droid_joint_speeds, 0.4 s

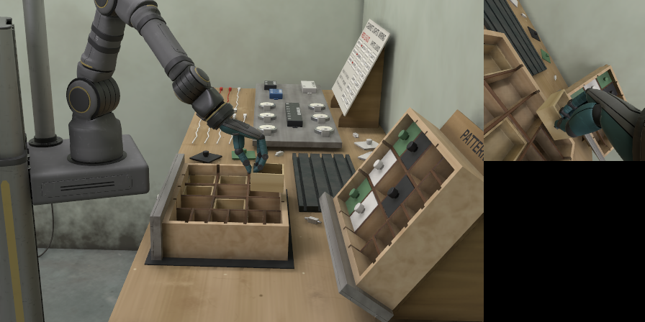R joints 44 14 -19 115 71 25 -106, 344 -385 141, 4 -26 -96, 94 -31 12, 0, tips 13 35 104, 18 45 105, 4 45 105. Torso joints 529. Base. Camera -85 -1601 593, 30 90 -32, 95 -31 1

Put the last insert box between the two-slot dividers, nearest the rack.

[-0.19, -0.32, 0.17, 0.42, 0.18, -0.29, -0.10, 1.00, 0.000, 0.000, 0.000, 0.000, 0.000, 0.000, 0.000, 0.000, 0.000, 0.000, 0.000, 0.000, 0.000]
